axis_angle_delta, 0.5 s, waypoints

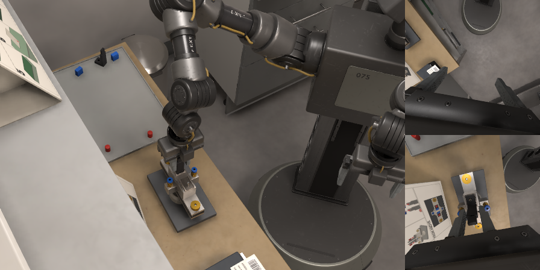R 410 -474 161, -1 0 -100, -68 73 0, 30. L 457 -20 342, 0 0 -100, 0 100 0, 110. Base. Camera 1225 -267 1502, -56 -11 -82, -25 97 5

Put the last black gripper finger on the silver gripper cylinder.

right position: -1.8 -1.8 4.1; rotation: 0.06 0.06 1.00 1.0
left position: 0.0 0.0 0.0
base: 0.0 0.0 0.0
